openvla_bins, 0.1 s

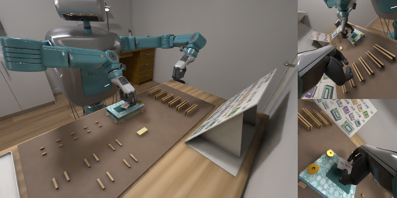R -98 25 653, -2 86 51, 74 36 -57, 18, tips 17 23 106, 17 68 107, 6 43 68. L 160 -102 738, -3 86 51, 70 -35 63, 2, tips 18 -35 106, 18 -59 108, 6 -44 74. Base. Camera 1230, 4 -86 -52

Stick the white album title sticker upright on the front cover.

124 127 130 127 140 134 41 128 128 128 128 128 128 128 128 128 128 128 128 128 128 128 5 128 128 128 128 128 128 128 128 128 128 128 128
